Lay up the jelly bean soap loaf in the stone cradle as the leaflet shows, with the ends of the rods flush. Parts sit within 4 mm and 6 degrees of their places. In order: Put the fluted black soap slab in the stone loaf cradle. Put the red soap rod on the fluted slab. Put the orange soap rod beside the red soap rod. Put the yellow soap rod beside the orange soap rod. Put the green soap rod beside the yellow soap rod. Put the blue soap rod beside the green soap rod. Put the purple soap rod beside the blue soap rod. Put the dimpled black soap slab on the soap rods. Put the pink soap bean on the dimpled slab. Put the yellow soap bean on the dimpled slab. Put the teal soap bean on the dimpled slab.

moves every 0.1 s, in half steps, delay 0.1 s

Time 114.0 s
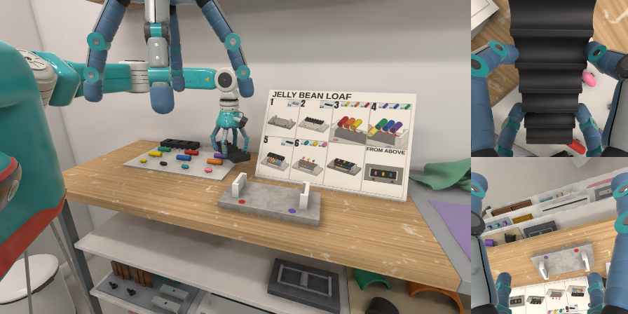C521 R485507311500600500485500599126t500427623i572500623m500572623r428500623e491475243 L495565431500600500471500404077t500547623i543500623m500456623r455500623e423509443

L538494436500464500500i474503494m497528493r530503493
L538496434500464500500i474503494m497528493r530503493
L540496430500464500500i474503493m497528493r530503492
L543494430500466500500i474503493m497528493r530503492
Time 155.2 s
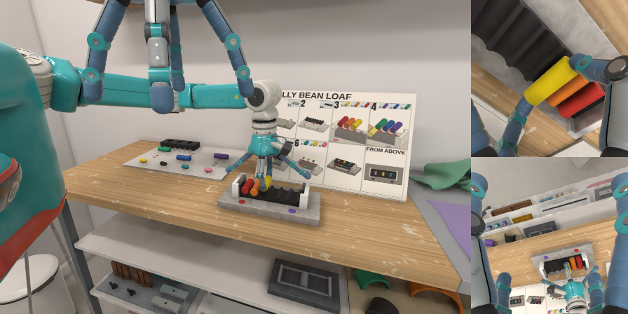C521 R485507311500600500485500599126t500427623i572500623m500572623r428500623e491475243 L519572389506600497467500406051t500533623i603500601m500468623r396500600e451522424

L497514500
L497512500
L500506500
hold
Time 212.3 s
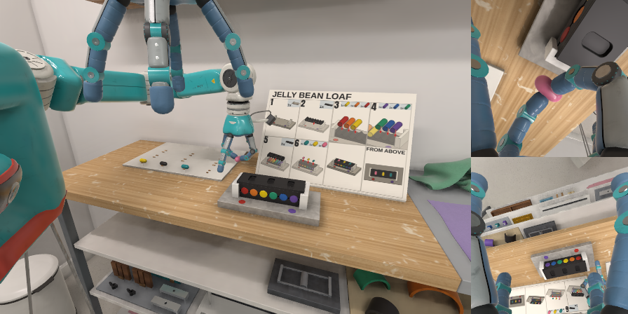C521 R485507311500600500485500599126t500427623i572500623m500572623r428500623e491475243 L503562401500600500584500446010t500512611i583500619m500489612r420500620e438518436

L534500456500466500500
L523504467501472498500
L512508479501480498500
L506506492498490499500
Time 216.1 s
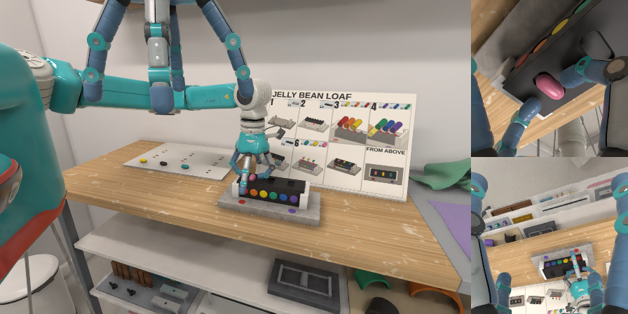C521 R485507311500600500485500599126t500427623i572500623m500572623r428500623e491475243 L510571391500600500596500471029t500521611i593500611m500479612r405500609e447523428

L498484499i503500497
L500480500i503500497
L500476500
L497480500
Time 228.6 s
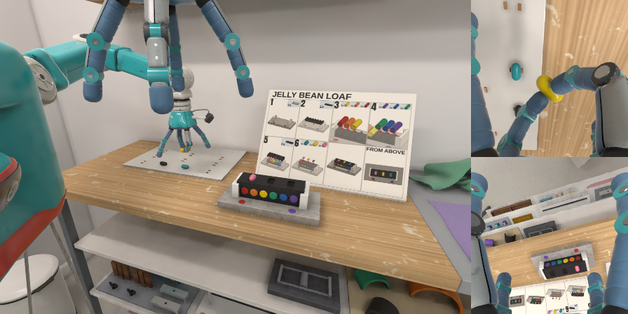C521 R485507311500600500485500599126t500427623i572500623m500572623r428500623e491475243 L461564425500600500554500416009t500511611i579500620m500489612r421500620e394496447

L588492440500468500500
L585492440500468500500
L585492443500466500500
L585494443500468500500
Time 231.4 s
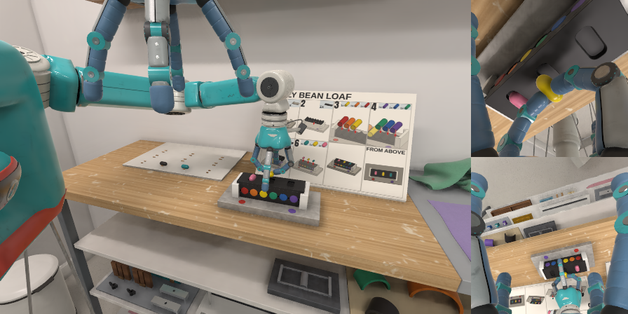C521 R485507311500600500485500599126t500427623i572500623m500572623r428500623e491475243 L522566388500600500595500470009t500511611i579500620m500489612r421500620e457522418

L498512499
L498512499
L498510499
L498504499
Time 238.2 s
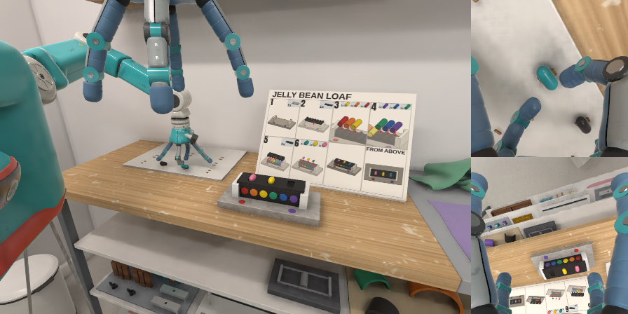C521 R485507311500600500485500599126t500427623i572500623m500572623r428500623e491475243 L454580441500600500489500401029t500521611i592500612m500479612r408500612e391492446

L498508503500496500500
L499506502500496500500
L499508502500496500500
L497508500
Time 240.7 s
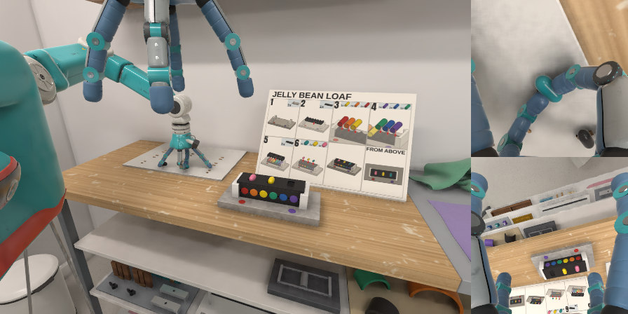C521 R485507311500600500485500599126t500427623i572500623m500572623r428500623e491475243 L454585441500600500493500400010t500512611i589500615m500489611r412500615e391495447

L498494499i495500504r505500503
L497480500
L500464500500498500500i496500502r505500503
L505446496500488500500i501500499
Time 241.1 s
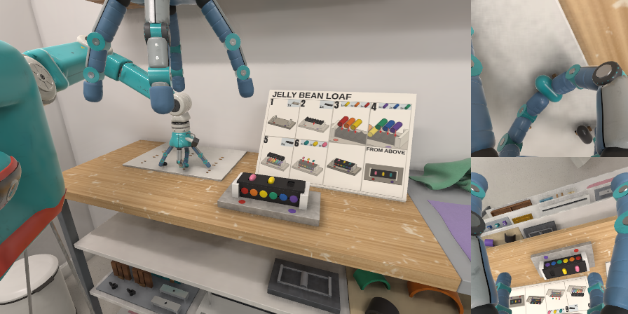C521 R485507311500600500485500599126t500427623i572500623m500572623r428500623e491475243 L454583441500600499493499400010t500512611i585500617m500489612r416500617e391494446

L513436489500478500500
L531436478500472500500i499500500r502500501
L547444465500466500500
L563458454500464500500
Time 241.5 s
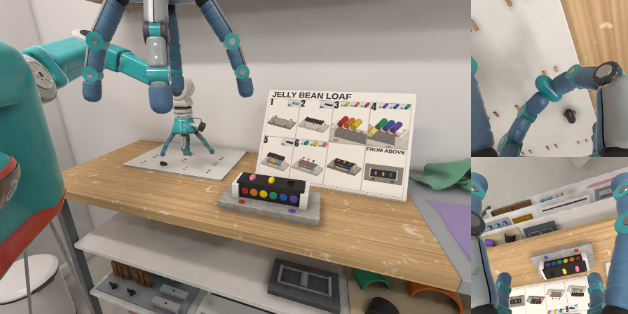C521 R485507311500600500485500599126t500427623i572500623m500572623r428500623e491475243 L459570438500600499510500401009t500512611i584500618m500489612r420500620e391490445

L571474445500464500500i496500502r501500500
L576484442500464500500
L578490440500462500500
L578490440500462500500
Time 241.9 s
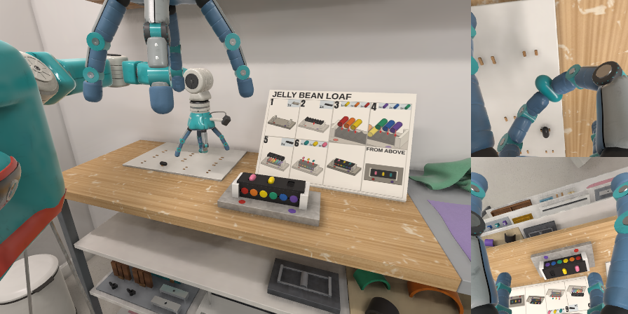C521 R485507311500600500485500599126t500427623i572500623m500572623r428500623e491475243 L475565426500600499537499407009t500512611i580500620m500489612r421500620e403504447

L575490440500464500500
L573490439501464498500
L572490441501464498500
L574490442500464500500
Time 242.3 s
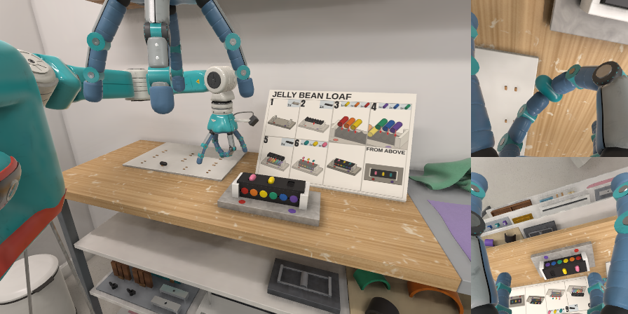C521 R485507311500600500485500599126t500427623i572500623m500572623r428500623e491475243 L492564413500600500562500421009t500512611i579500620m500489612r421500620e423515443

L576492442500464500500
L578494440500464500500
L579494438501464498500
L580492437501468498500
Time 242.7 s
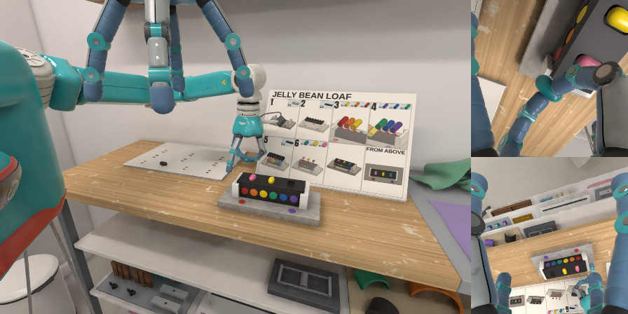C521 R485507311500600500485500599126t500427623i572500623m500572623r428500623e491475243 L509563400499600499581500441009t500512611i579500620m500490612r421500620e442519432

L581490435501472498500
L578494435501472498500
L571500442501472498500
L550506462498478499500
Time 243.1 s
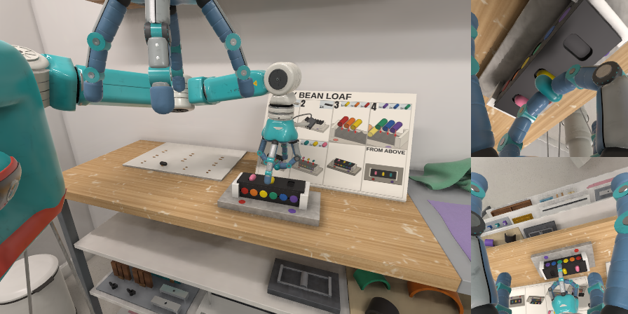C521 R485507311500600500485500599126t500427623i572500623m500572623r428500623e491475243 L525562388499600500591501458009t500512611i579500620m500490612r421500620e459519415

L527510480498486499500
L510506493501494498500
L501500498501498498500
hold
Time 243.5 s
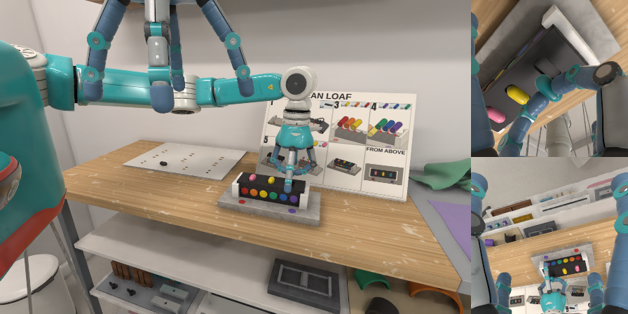C521 R485507311500600500485500599126t500427623i572500623m500572623r428500623e491475243 L533564383499600500595501470009t500512611i579500620m500490612r421500620e465518406

hold
L498504503
L499510504
L500512503
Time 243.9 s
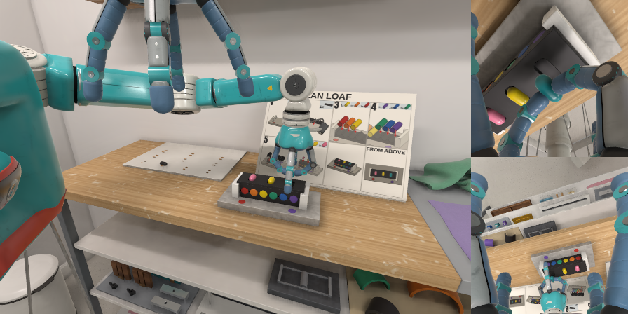C521 R485507311500600500485500599126t500427623i572500623m500572623r428500623e491475243 L533565383500600500595500470009t500512611i579500620m500490612r421500620e465519406

L500512503
L499512502m500506497
L497512500
L497512500
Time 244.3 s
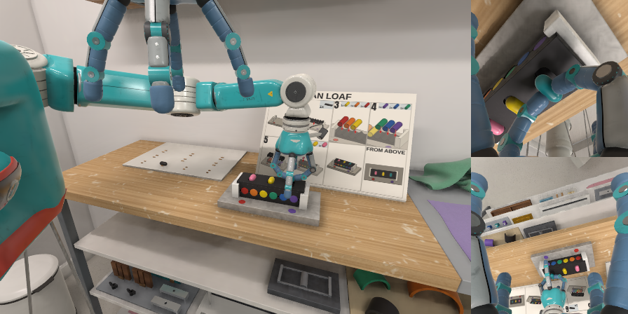C521 R485507311500600500485500599126t500427623i572500623m500572623r428500623e491475243 L534569383500600500595500470009t500512611i579500620m500490612r421500620e465520406

L497512500
hold
hold
hold
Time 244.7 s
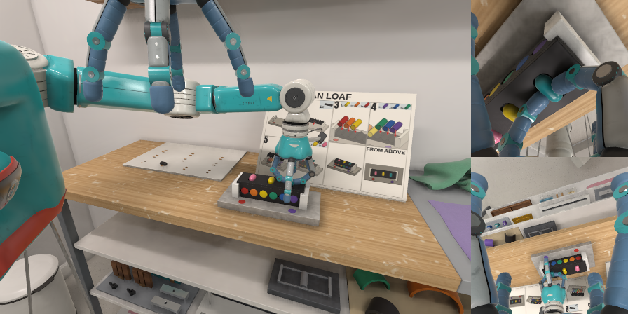C521 R485507311500600500485500599126t500427623i572500623m500572623r428500623e491475243 L533571383500600500595500470009t500512611i579500620m500490612r421500620e465521406

Lt500497498m500504498
Lt500499500m500501500
Lt500501500m500499500
Lt500503500m500497500
Lt500504500m500496500
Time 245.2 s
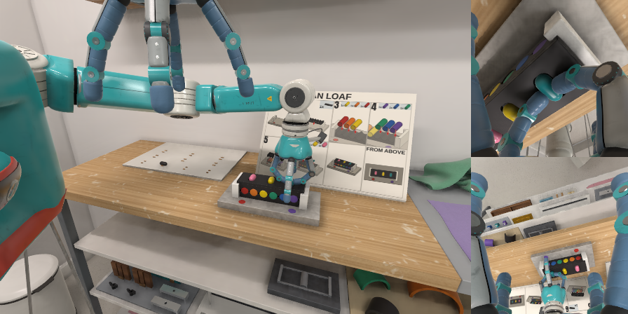C521 R485507311500600500485500599126t500427623i572500623m500572623r428500623e491475243 L533571383500600500595500470010t500512611i579500620m500489612r421500620e465521406

Lt500506500i502500499m500493500r498500499
Lt500506500i509500494m500491499r491500495
Li513500492m500493499r489500494
Li513500491r489500493
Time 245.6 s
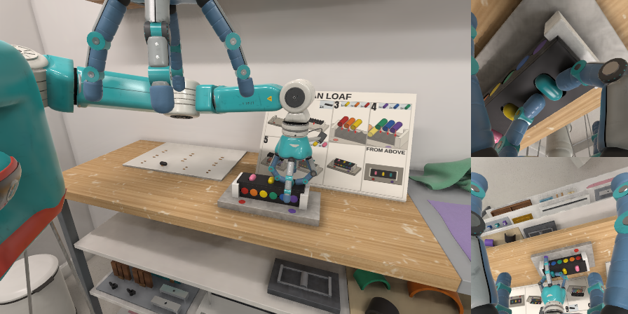C521 R485507311500600500485500599126t500427623i572500623m500572623r428500623e491475243 L533571384500600500595500470022t500518611i581500619m500483612r419500619e465521406

Li510500493r491500493
L500496500r494500495
L500494500i504500497r495500496
L500490500
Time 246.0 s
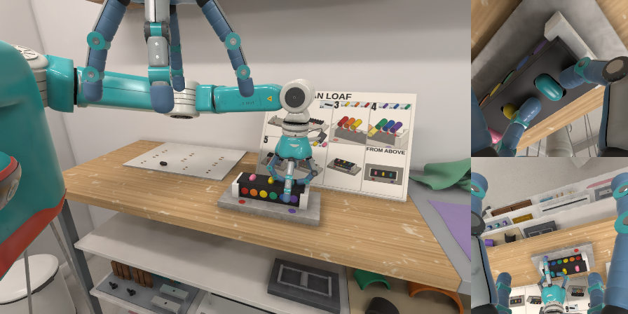C521 R485507311500600500485500599126t500427623i572500623m500572623r428500623e491475243 L534571384500600500595500470028t500521611i594500610m500479611r407500611e465521406

L499486502
L499482502
L498480499
L498482499
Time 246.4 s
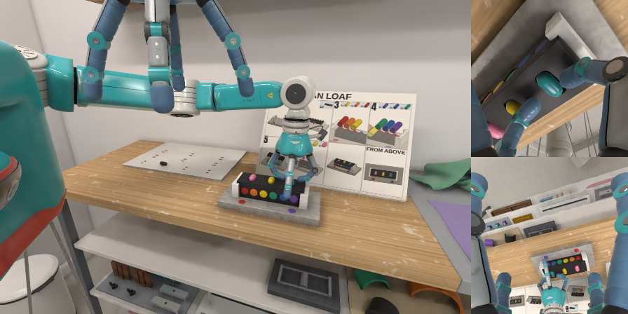C521 R485507311500600500485500599126t500427623i572500623m500572623r428500623e491475243 L534569384500600500595500470028t500521611i596500608m500479611r404500609e465520406

L498488499
hold
hold
L497480500t500502500m500499500
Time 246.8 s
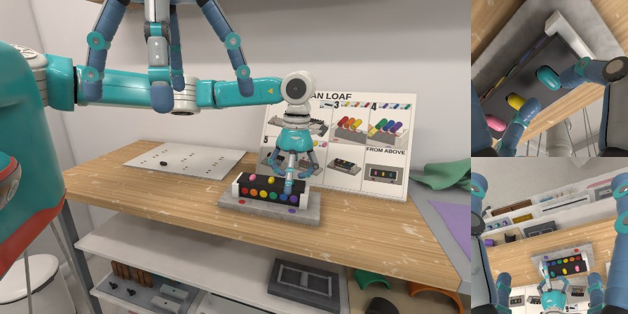C521 R485507311500600500485500599126t500427623i572500623m500572623r428500623e491475243 L534567384500600500595500470028t500521611i596500608m500479611r404500609e465519406

L498458499t500511501m500490500
L500436497t500514504m500482508
L501424496t500522511m500478511
L505420496t500525510m500476509
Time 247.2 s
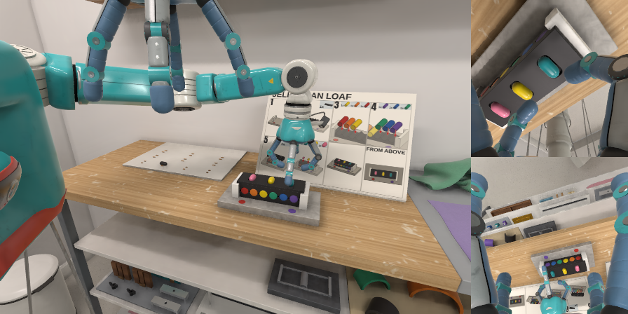C521 R485507311500600500485500599126t500427623i572500623m500572623r428500623e491475243 L534559383500600500595500470044t500529613i596500608m500472613r404500609e466515406

L511424495t500525507m500474505
L512440494t500517502
L509460494
L505480496t500505500
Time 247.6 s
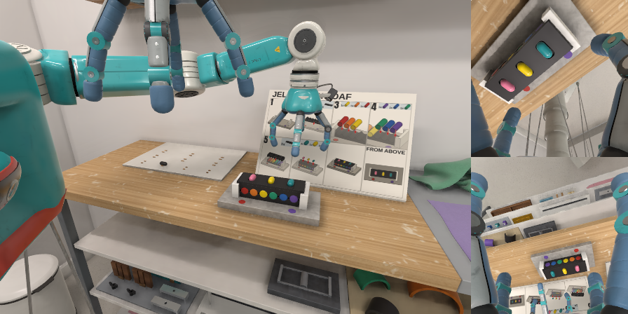C521 R485507311500600500485500599126t500427623i572500623m500572623r428500623e491475243 L536544383500600500595500470101t500557623i596500608m500443623r404500609e468506403

hold
hold
hold
L497496500
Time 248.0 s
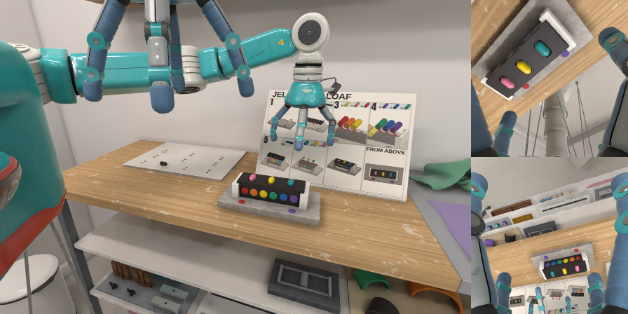C521 R485507311500600500485500599126t500427623i572500623m500572623r428500623e491475243 L537541382500600500595500470110t500562623i596500608m500439623r404500609e469504401

hold
hold
hold
hold
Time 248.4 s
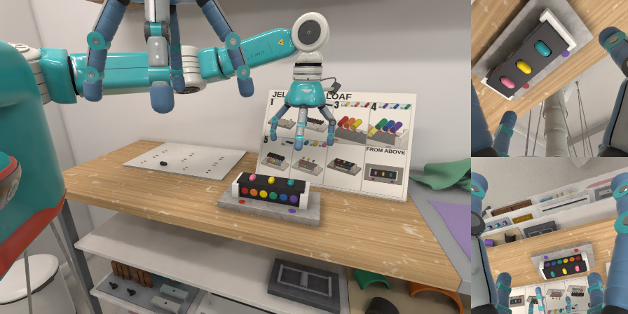C521 R485507311500600500485500599126t500427623i572500623m500572623r428500623e491475243 L537541382500600500595500470110t500562623i596500608m500439623r404500609e469504401

hold
hold
hold
hold
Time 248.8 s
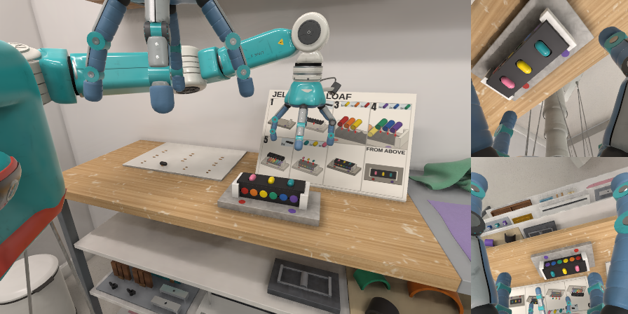C521 R485507311500600500485500599126t500427623i572500623m500572623r428500623e491475243 L537541382500600500595500470110t500562623i596500608m500439623r404500609e469504401

done
